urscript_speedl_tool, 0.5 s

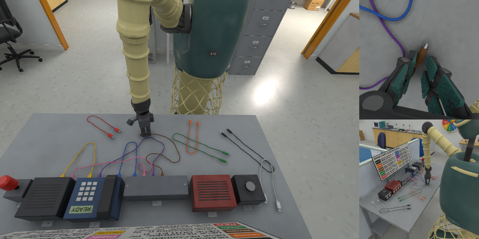R -144 751 529, 0 100 0, -25 0 97, 21. Base. Camera 1593, 5 77 64, 100 -6 0

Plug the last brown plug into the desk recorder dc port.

speedl(in_tool([0.002, 0.000, 0.001, 0.00, 0.00, 0.18]), a=5)
rq_move(201)
set_base([0.000, 0.000, 0.000])
